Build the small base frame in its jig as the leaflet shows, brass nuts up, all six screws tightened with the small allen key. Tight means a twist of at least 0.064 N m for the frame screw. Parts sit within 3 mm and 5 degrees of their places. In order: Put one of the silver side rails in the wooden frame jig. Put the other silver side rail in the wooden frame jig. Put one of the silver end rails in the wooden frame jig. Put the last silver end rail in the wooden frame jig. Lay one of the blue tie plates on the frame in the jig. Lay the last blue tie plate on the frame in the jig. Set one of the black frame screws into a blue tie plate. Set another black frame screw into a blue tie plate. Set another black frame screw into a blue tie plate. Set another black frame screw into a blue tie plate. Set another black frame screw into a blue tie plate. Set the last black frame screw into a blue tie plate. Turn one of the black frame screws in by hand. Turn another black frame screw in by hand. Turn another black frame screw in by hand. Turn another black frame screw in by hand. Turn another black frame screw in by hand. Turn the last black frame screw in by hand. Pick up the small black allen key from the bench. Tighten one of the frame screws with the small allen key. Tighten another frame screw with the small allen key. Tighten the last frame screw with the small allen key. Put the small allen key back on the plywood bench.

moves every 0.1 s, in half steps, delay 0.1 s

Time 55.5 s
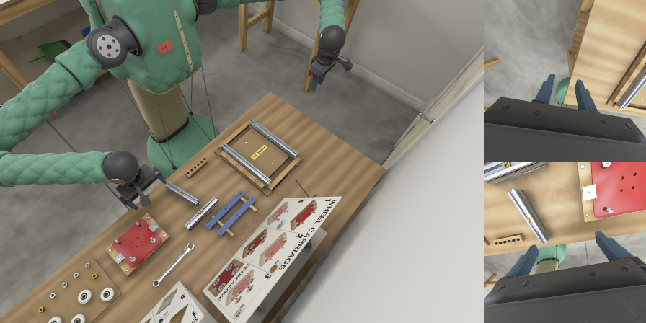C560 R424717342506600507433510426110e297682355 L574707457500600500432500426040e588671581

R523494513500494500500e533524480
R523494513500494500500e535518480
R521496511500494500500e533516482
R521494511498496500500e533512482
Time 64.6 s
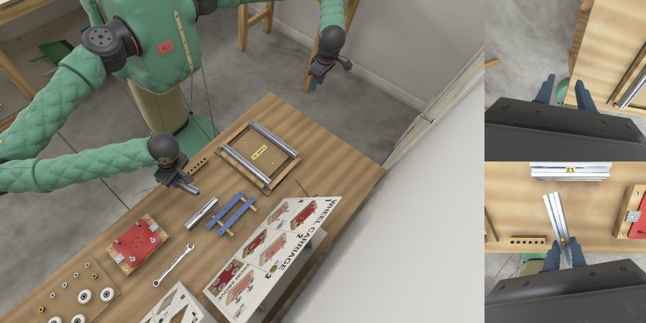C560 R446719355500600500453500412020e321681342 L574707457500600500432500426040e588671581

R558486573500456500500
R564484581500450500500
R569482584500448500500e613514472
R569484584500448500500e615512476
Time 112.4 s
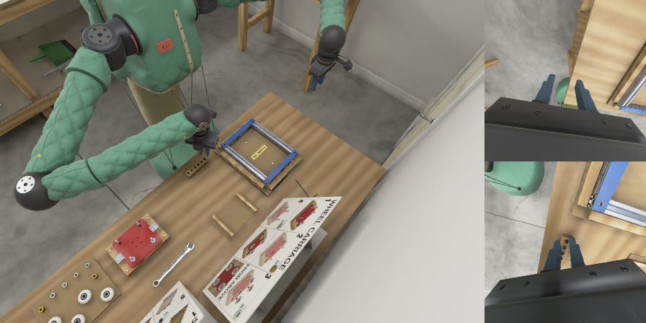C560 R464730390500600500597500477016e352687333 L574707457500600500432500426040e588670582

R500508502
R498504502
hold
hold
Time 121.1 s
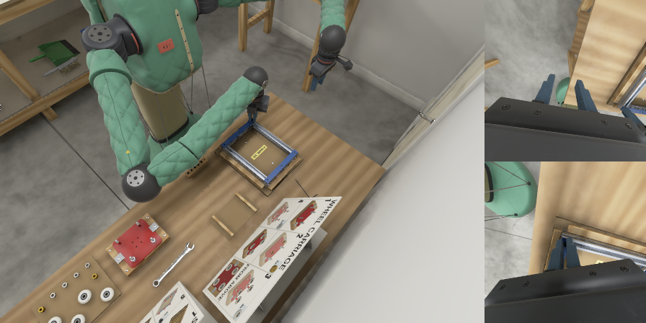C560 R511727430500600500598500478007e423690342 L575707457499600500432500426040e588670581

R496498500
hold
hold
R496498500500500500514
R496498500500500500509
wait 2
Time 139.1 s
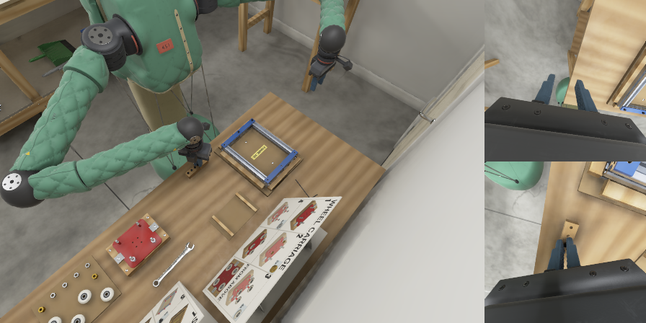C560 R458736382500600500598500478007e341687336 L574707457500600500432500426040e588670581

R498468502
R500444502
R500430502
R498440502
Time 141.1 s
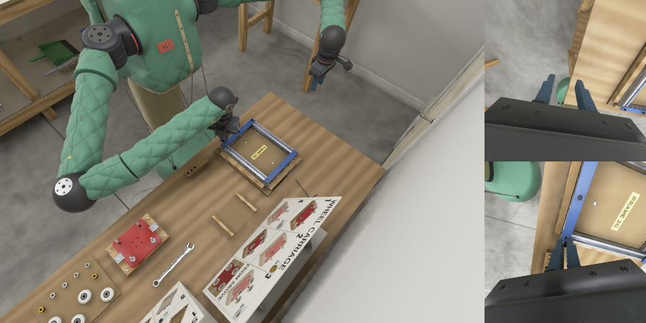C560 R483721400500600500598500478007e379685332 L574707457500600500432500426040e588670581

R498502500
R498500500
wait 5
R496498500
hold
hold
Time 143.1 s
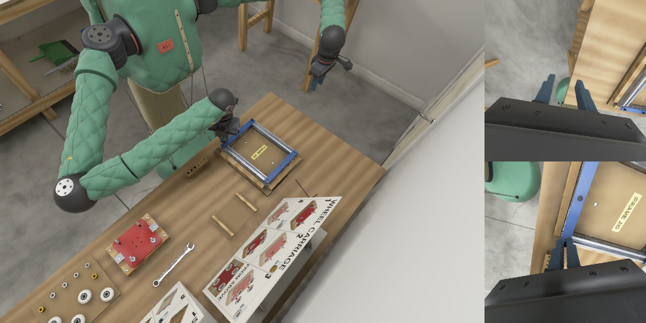C560 R483723400500600500598500478007e379686332 L575707457500600500432500426040e588670582

R498510500
R498510500
R498508500
R498504500
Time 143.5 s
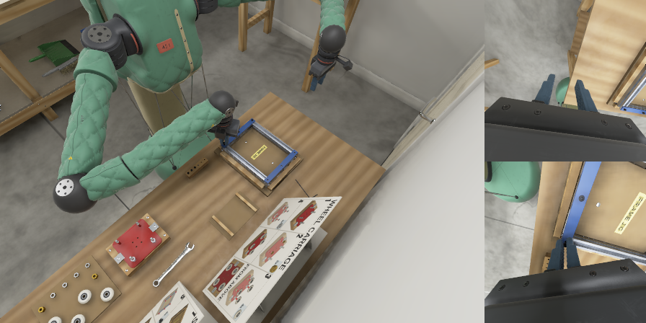C560 R483726400500600500598500478007e379687332 L575707457500600500432500426040e588670582

R498504500
R498504500
R498502500
hold
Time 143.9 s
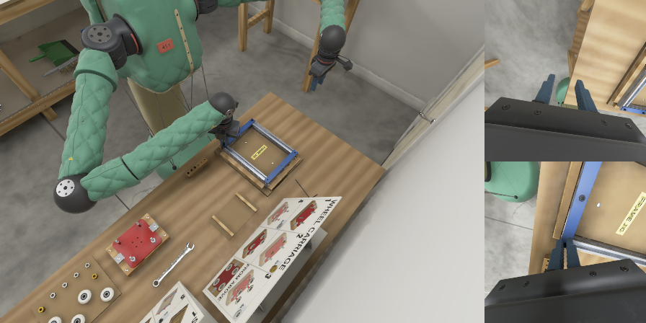C560 R483727400500600500598500478007e379688332 L575707457500600500432500426040e588670582

hold
R496500500500500500514
R496500500500500500509
hold
hold
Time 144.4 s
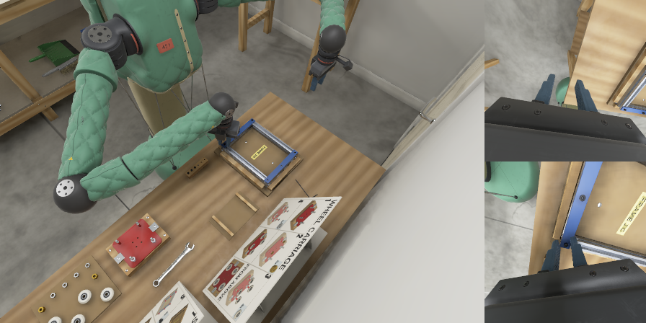C560 R483728400500600500598500478019e379688332 L575707457499600500432500426040e588670582

R498496500
hold
R498496500
R498492500
R496486498
R492480496
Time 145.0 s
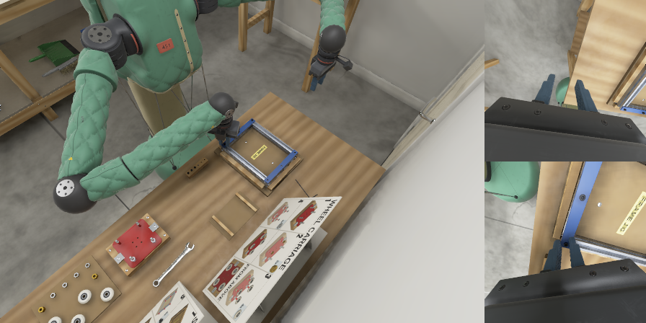C560 R483727400500600500598500478016e379688332 L575707457500600500432500426040e588670582

R479476487
R462476472
R442480457
R425488446
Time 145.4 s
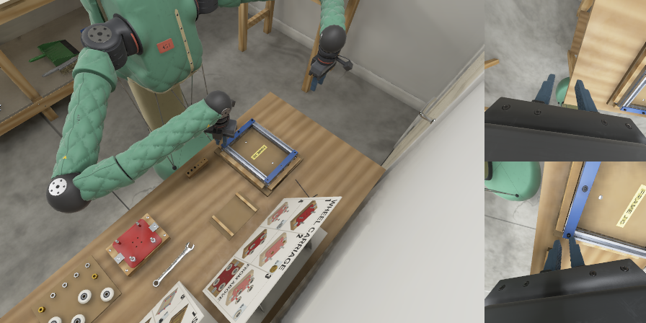C560 R479723397500600500598500478016e373685332 L575707457499600500432500426040e588670582

R417496438
R421506438e386488512
R429518446
R446532459
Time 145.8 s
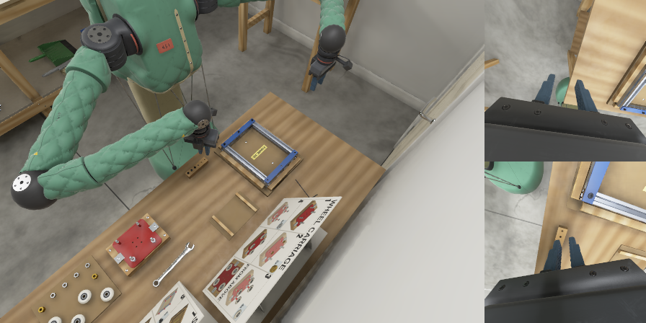C560 R463722385500600500598500478016e349683333 L574707457500600500432500426040e588670582

R467538474
R485538491
R496530498
R498520502
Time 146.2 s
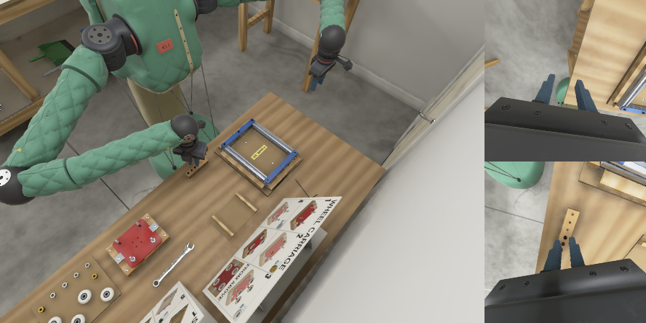C560 R455730378500600500598500478016e337684336 L574707457500600500432500426040e588670582

R498508502
R498504502
hold
hold
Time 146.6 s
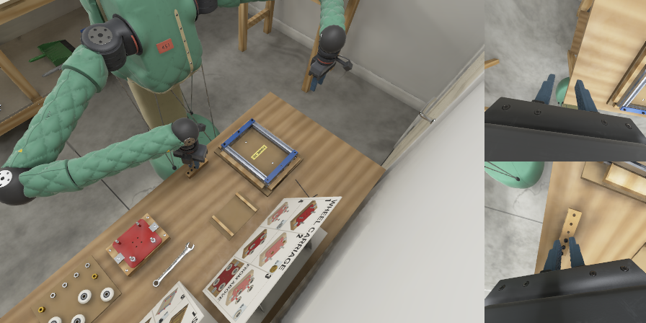C560 R455733378500600500598500478016e336685337 L574707457500600500432500426040e588670581

R500498502
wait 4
R500496502
R500496504
hold
hold
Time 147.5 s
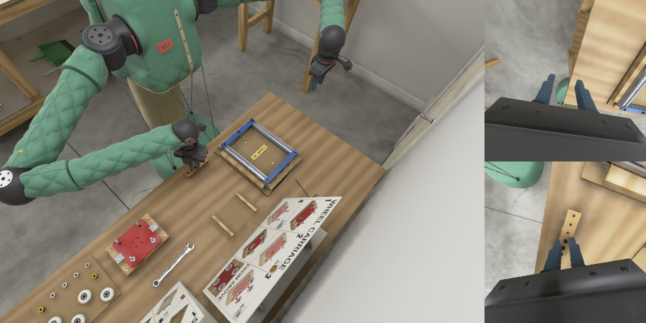C560 R455733379500600500598500478016e337685337 L574707457500600500432500426040e588670581

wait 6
R500502502
R500506502
R498508502
R498508502
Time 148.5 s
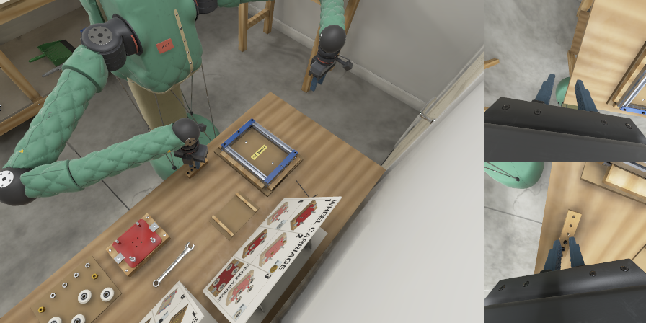C560 R456734379500600500598500478016e337685337 L574707457500600500432500426040e588670581

R498506502
R498504502
hold
hold
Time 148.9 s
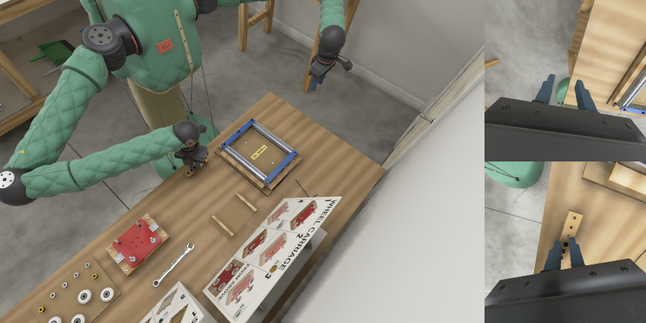C560 R455736379500600500598500478016e337686337 L574707457500600500432500426040e588670581

R500498502500500500484
hold
hold
hold
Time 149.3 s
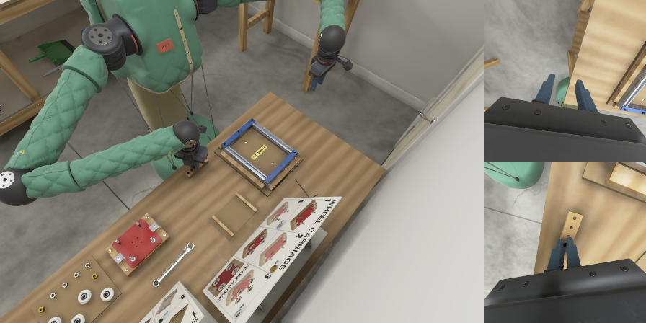C560 R455736379500600500598500478007e337686337 L574707457500600500432500426040e588670581

hold
hold
R498484500
R498468500
R498444502
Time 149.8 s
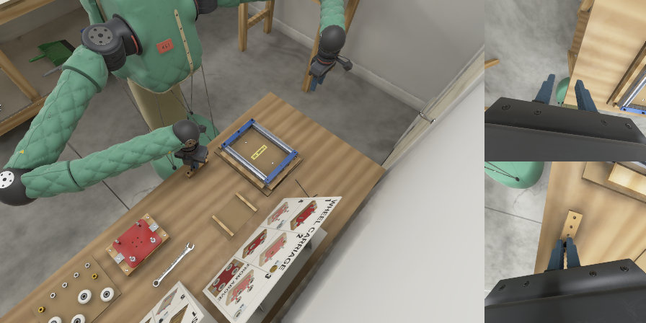C560 R455735379500600500598500478007e337686337 L574707457500600500432500426040e588670581

R500432504
R500440502
R500458502e514484495
R498478502
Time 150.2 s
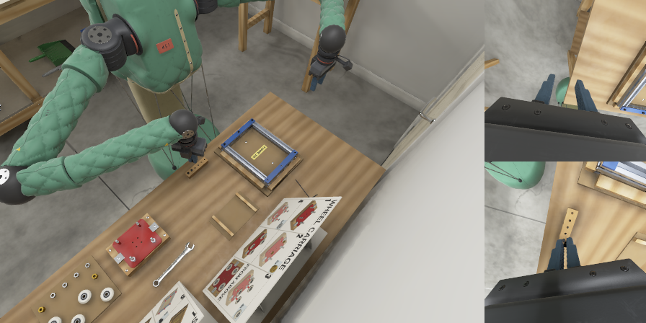C560 R455723379500600500598500478007e338682336 L574707457500600500432500426040e588670581

hold
hold
hold
R510496503
R526494505
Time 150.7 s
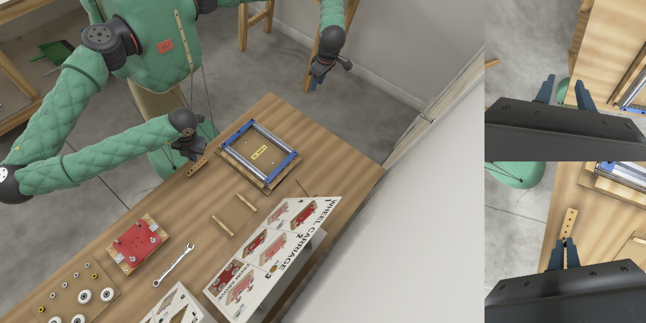C560 R455721379500600500598500478007e338680336 L574707457500600500432500426040e588670581

R551492509
R573490512
R591488517
R601486519
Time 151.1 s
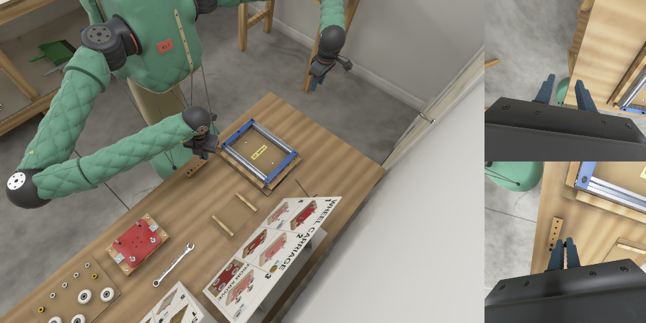C560 R468720380500600500598500478007e350682333 L574707457500600500432500426040e588670581

R609486520e632502493
R609486520
R607486518
R605490518
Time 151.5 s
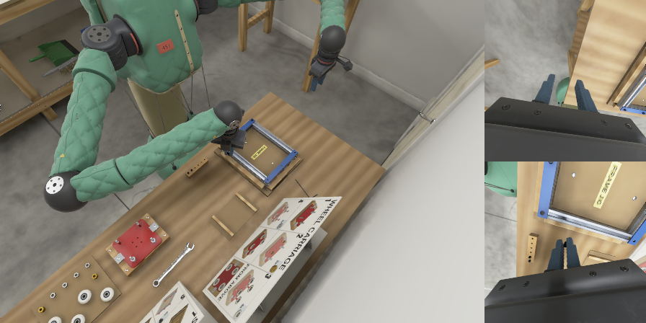C560 R491718384499600500598501478007e376682331 L575707457500600500432500426040e588671581

R609494518
R609498518
R609502518
R605506516
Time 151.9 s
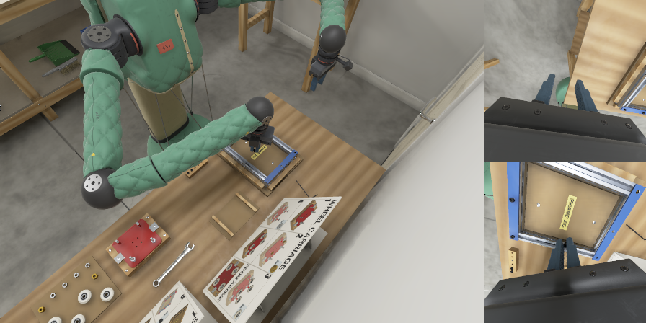C560 R515717388499600500598501478007e400683334 L575707457500600500432500426040e588670582

R605506516e604500532
R607506516
R601506515
R589510513
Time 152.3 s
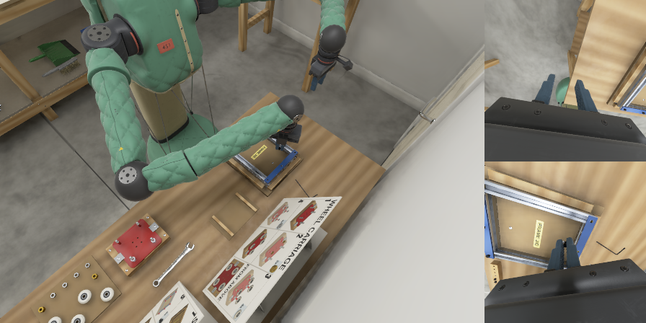C560 R538719391499600500598501478007e421683340 L575707457500600500432500426040e588670582

R567508510
R542506506
R520506501
R504504500
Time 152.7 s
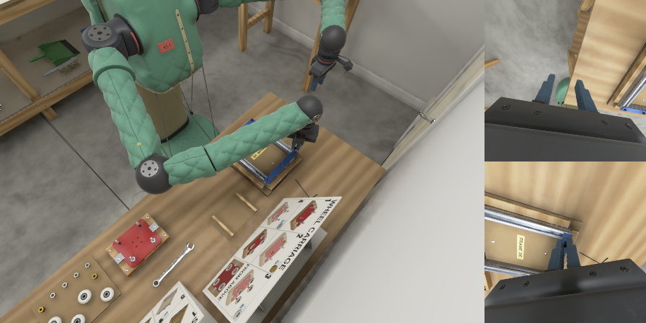C560 R551721393499600500598501478007e434683346 L575707457499600500432500426040e588670581

R498504498
hold
R498500500
hold
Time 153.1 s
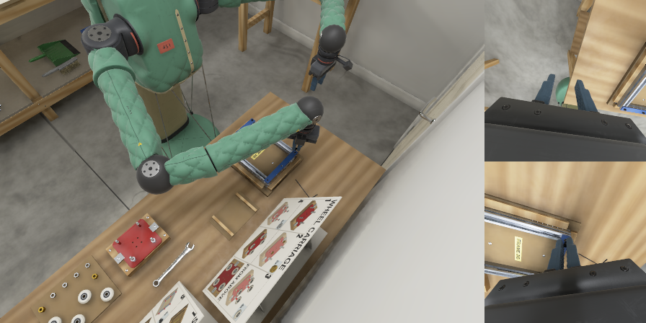C560 R551723393500600500598500478007e435684346 L575707457500600500432500426040e588670582

hold
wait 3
R496496498
R494496496
hold
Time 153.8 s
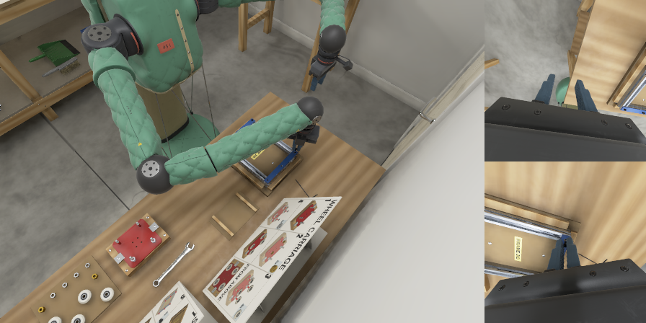C560 R551723393500600500598500478007e435684346 L575707457499600500432500426040e588670582

hold
hold
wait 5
R498502500
R496508498
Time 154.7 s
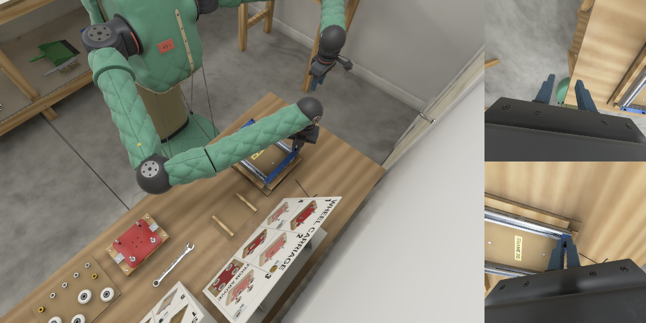C560 R551723392500600500598500478007e434684346 L575707457499600500432500426040e588670582

R496510498
R496510498
R498508500
R498506500
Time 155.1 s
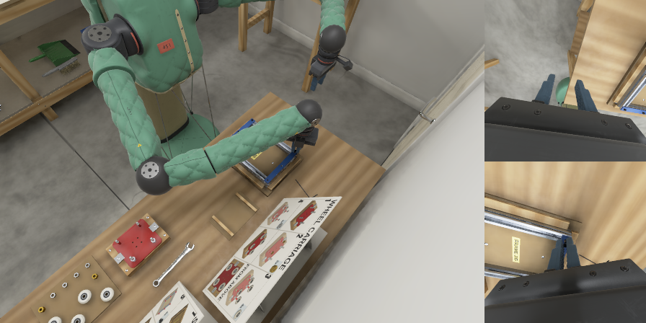C560 R551725392500600500598500478007e434685346 L575707457499600500432500426040e588670581

R498504502
R498504502
R498502502
R496502500
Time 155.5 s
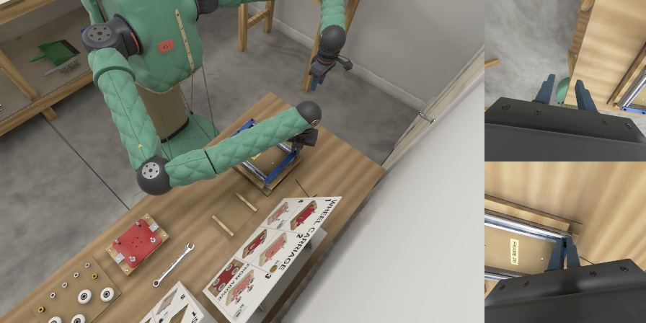C560 R551727392500600500598500478007e434686346 L575707457499600500432500426040e588670582

hold
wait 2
R496498500500500500514
R496498500500500500509
hold
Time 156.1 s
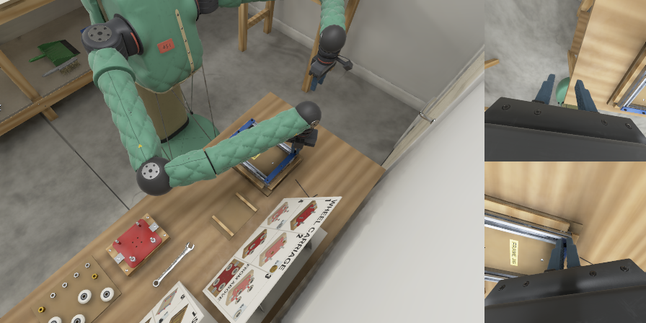C560 R551727392500600500598500478007e434687346 L575707457499600500432500426040e588670581

hold
R498496500
hold
R498494500
R498492500
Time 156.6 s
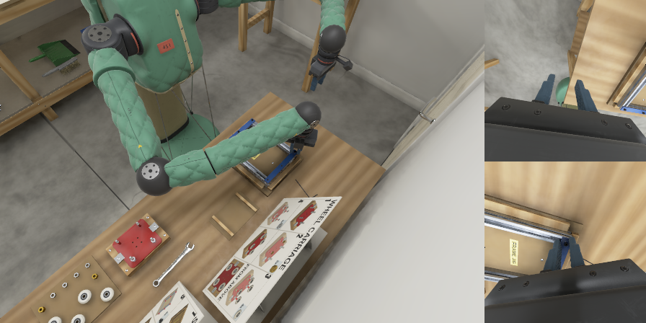C560 R551727392500600500598500478016e434687346 L575707457500600500432500426040e588670581

R494486500
R490480499e506490502
R476476495
R458474492
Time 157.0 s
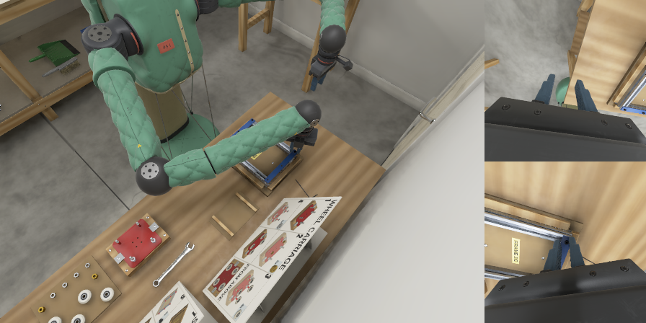C560 R550725392500600500598500478016e433685346 L575707457499600500432500426040e588670582

R433480490
R411482485
R399486481
R393486480
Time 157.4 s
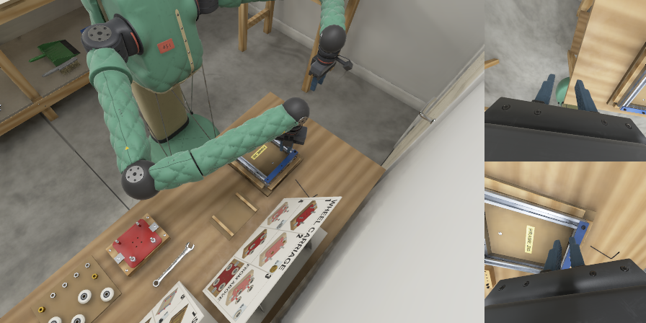C560 R538721390500600500598499478016e422684341 L575707457499600500432500426040e588670581

R393488482e412498473
R395488482
R395488482
R395492482
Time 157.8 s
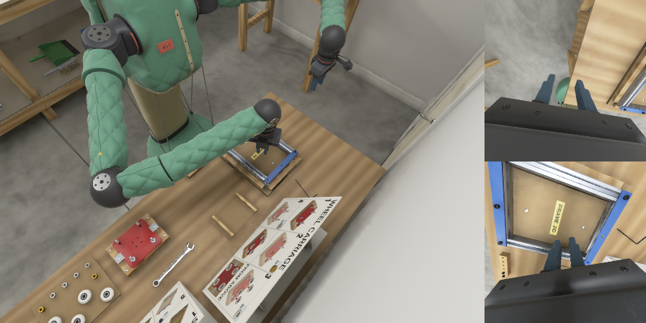C560 R516719386501600500598499478016e402683334 L575707457499600500432500426040e588670582

R393496480
R391502480
R393506482
R395506482e398498500
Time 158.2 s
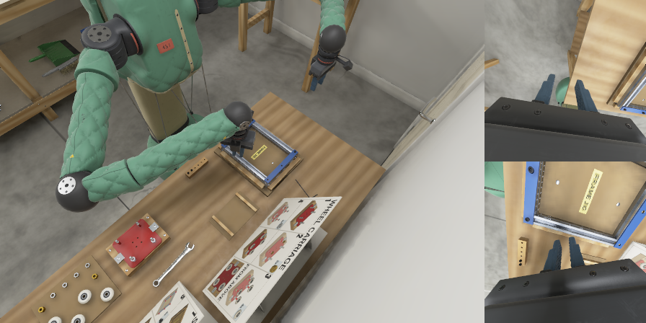C560 R494719382501600500598499478016e380684332 L575707457499600500432500426040e588670582

R393508480e392492504
R395508482
R395510482
R401514483
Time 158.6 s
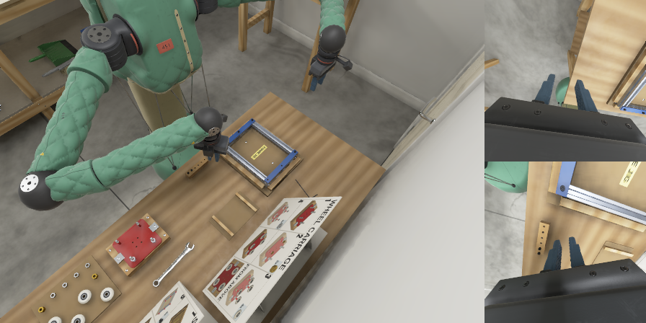C560 R472721379501600500598499478016e355682332 L574707457500600500432500426040e588670582

R417524486
R439532491
R464538494
R484536499
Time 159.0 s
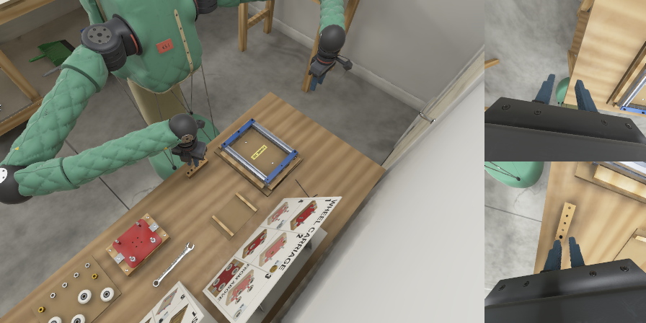C560 R455726376501600500598499478016e335682337 L574707457500600500432500426040e588670582

R496528500
R498516502
R498508502
R498504502
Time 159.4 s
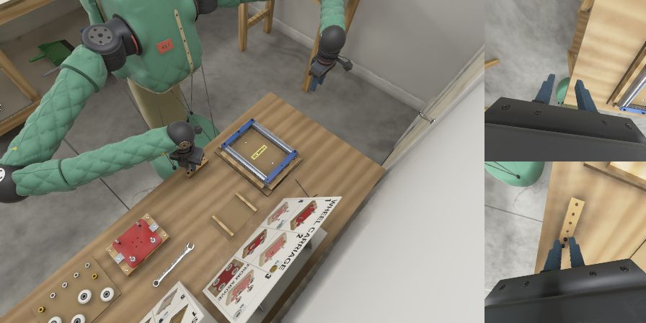C560 R452733375500600500598500478016e332684338 L574707457500600500432500426040e588670581

hold
hold
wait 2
R500498502
R502498506
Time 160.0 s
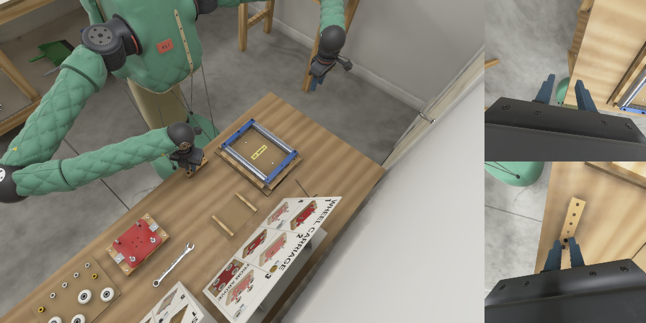C560 R452733375500600500598500478016e332684338 L574707457500600500432500426040e588670581

hold
hold
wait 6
R500500502
R500504504
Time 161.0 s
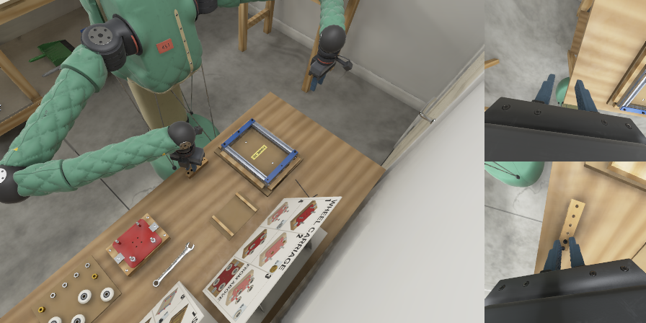C560 R453734376500600500598500478016e332684338 L574707457500600500432500426040e588670581

R498508504
R498508502
R498508502
R500504502
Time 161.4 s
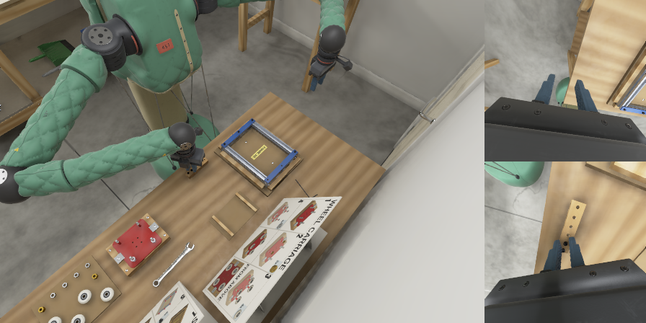C560 R453735376500600500598500478016e332685338 L574707457500600500432500426040e588670581

hold
hold
R498498502500500500484
hold
hold
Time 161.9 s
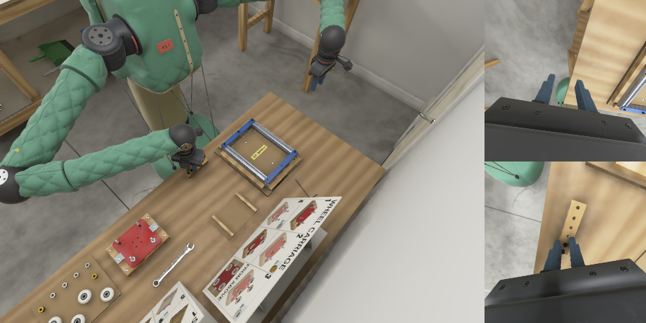C560 R453736376500600500598500478016e332685338 L574707457500600500432500426040e588670581

hold
hold
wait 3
R500484502
R500468502
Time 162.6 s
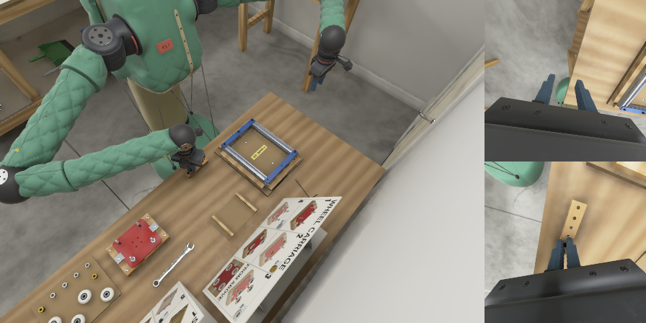C560 R453736376500600500598500478007e332685338 L574707457500600500432500426040e588670581

R498446502e512482495
R498430502e516476495
R500436502e512478493
R500460502e514490495
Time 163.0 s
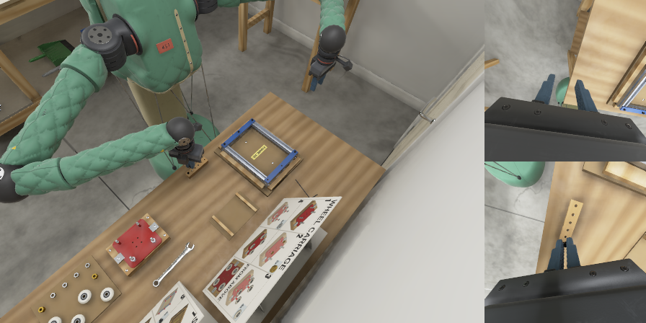C560 R453726376500600500598500478007e333682337 L574707457500600500432500426040e588670581

R500480500
hold
R498498502
hold
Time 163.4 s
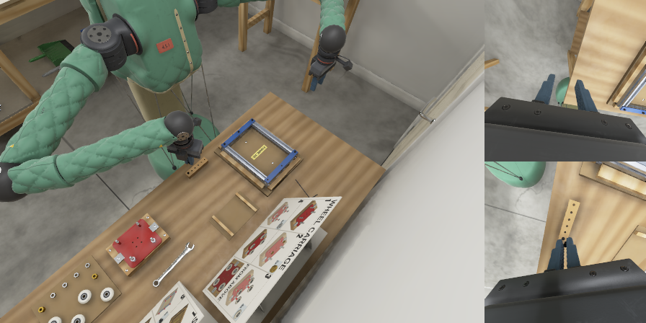C560 R453721376500600500598500478007e334680337 L574707457500600500432500426040e588670581

R500496502
R510494501
R524494503
R548492505
R572490506
